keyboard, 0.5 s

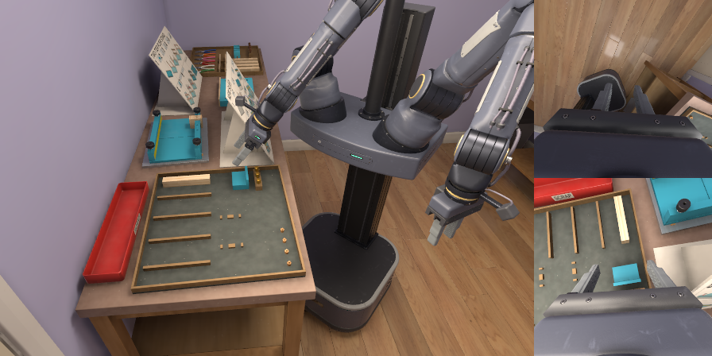R -89 588 868, -58 81 -3, -2 2 100, 86. L 390 572 517, 0 100 0, -90 0 -44, 39. Base. Camera 713, 0 62 78, 100 0 0

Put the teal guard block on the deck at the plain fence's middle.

R> d28 f33 w5 q4 j2
